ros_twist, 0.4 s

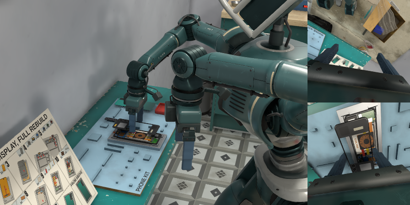R 382 -321 841, 0 0 -100, 35 94 -1, 75. L 306 282 1098, 0 0 -100, 0 100 0, 110. Base. Camera 456 1147 1625, -8 -90 -43, -100 7 4

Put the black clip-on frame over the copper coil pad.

right_twist: {linear: {x: -0.010, y: 0.058, z: -0.025}, angular: {x: 0.00, y: 0.00, z: 0.00}}
right_gripper: {position: 0.069}
left_twist: {linear: {x: 0.000, y: 0.000, z: 0.000}, angular: {x: 0.00, y: 0.00, z: 0.00}}
left_gripper: {position: 0.110}
cmd_vel: {linear: {x: 0.000, y: 0.000}, angular: {z: 0.000}}
